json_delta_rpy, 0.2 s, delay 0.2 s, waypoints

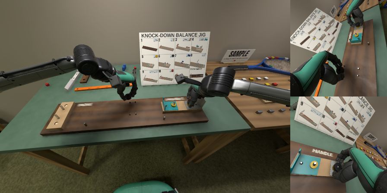R 451 -254 69, 1 0 -100, 93 -37 0, 36, tips 15 21 124, 24 72 125, 6 72 125, -10 41 65, -21 39 58. L 472 34 107, 0 1 -100, -64 77 1, 23, tips 16 -27 125, 24 -64 125, 7 -66 126, -10 -41 61, -21 -40 56. Base. Head -5 38. Camera 146 -8 434, 69 -7 -72, -9 -100 1

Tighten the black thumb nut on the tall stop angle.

{"right": {"position": {"x": 0.0, "y": -0.1, "z": 30.0}, "grip": 0.39, "thumb": {"thumb_x": -0.1, "thumb_y": 0.1, "thumb_z": 0.1}, "index": {"index_x": -0.1, "index_y": -0.1, "index_z": 0.0}, "middle": {"middle_x": 1.0, "middle_y": 1.0, "middle_z": 0.0}, "ring": {"ring_x": 0.0, "ring_y": -1.0, "ring_z": 1.0}, "little": {"little_x": 0.0, "little_y": 0.0, "little_z": 0.9}}, "left": {"position": {"x": -0.8, "y": 0.3, "z": -0.2}, "rotation": {"roll": -0.4, "pitch": -0.4, "yaw": 0.2}, "grip": 0.08, "thumb": {"thumb_x": 0.0, "thumb_y": -4.2, "thumb_z": -0.9}, "index": {"index_x": -0.2, "index_y": 1.2, "index_z": -0.3}, "middle": {"middle_x": -0.1, "middle_y": 3.0, "middle_z": -1.0}, "ring": {"ring_x": -0.1, "ring_y": -0.2, "ring_z": -0.7}, "little": {"little_x": 0.2, "little_y": 0.0, "little_z": 0.1}}, "base": {"forward": 0.0, "left": 0.3, "turn_left": 0.0}}
